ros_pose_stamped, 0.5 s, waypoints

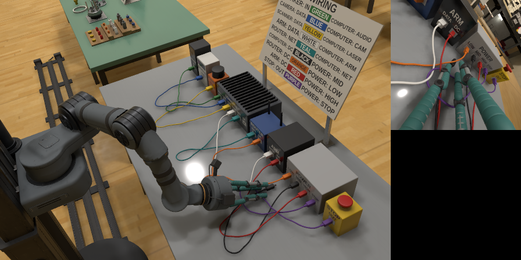R 632 -296 27, 91 -6 -41, 41 -3 91, 25. Base. Camera 241 -908 963, 23 70 -67, 90 -42 -12
pose: {position: {x: 0.6317, y: -0.2955, z: 0.0269}, orientation: {x: 0.616, y: 0.572, z: 0.370, w: 0.394}}
gripper: {position: 0.0247}
base: {forward: 0.0000, left: 0.0000, turn_left: 0.000}

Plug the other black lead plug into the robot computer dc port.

pose: {position: {x: 0.6511, y: -0.2890, z: 0.0224}, orientation: {x: 0.617, y: 0.572, z: 0.369, w: 0.395}}
base: {forward: 0.0000, left: -0.0001, turn_left: 0.000}
